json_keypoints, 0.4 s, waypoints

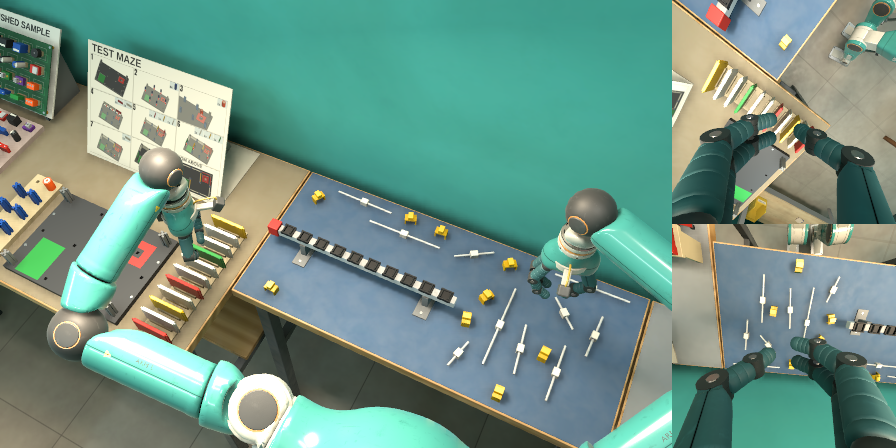R 454 -186 236, 0 0 -100, 0 100 0, 16, tips 0 -18 144, 12 15 145, -12 15 145. L 362 487 218, 0 0 -100, -90 -44 0, 18, tips 0 19 143, 12 -16 145, -12 -16 145. Base. Camera -184 -47 1262, 53 22 -82, 32 -95 -5
{"right": {"points": [453.5, -186.4, 355.8, 453.7, -204.2, 235.8, 453.8, -168.6, 235.8], "thumb": [0.0, -17.6, 143.7], "index": [11.5, 15.1, 145.3], "middle": [-11.5, 15.1, 145.3]}, "left": {"points": [361.6, 487.1, 338.5, 344.7, 478.9, 218.5, 378.5, 495.3, 218.5], "thumb": [0.0, 19.0, 143.4], "index": [11.5, -15.6, 145.0], "middle": [-11.5, -15.6, 145.0]}, "base": [0.0, 0.0, 0.000]}

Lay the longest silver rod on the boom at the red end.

{"right": {"points": [453.9, -186.0, 355.7, 454.2, -208.0, 235.7, 454.2, -164.1, 235.7], "thumb": [0.0, -21.3, 144.9], "index": [11.5, 20.1, 146.3], "middle": [-11.5, 20.1, 146.3]}, "left": {"points": [362.2, 487.2, 338.1, 342.6, 477.7, 218.2, 381.7, 496.7, 218.1], "thumb": [0.0, 21.0, 145.0], "index": [11.5, -19.6, 147.0], "middle": [-11.5, -19.6, 147.0]}, "base": [12.5, 26.7, -0.021]}
